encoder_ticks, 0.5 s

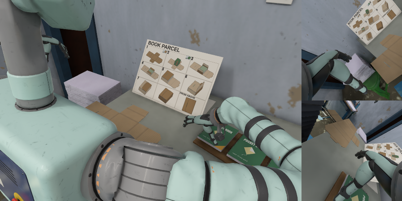R joints 53 75 -51 114 113 -58 -23, 451 -201 902, 10 0 -99, 19 98 2, 81, tips 13 -27 93, 18 105 94, 4 107 94. L joints -20 82 62 134 124 -107 67, 328 398 1102, 0 0 -100, -100 0 0, 81, tips 13 10 103, 18 -89 104, 3 -89 105. Torso joints 230. Base. Camera -86 -346 1433, 68 46 -58, 56 -83 0
2652,2898,1464,3344,3339,1387,1788,81,13,-27,93,18,105,94,4,107,94,1818,2980,2757,3568,3457,834,2808,81,13,10,103,18,-89,104,3,-89,105,230,0,0,2048

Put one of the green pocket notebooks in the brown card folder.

2725,2795,1477,3034,3494,1240,1625,81,13,-27,93,18,106,94,3,106,95,1818,2980,2758,3569,3458,834,2808,81,13,10,103,18,-89,104,3,-89,105,230,0,0,2048
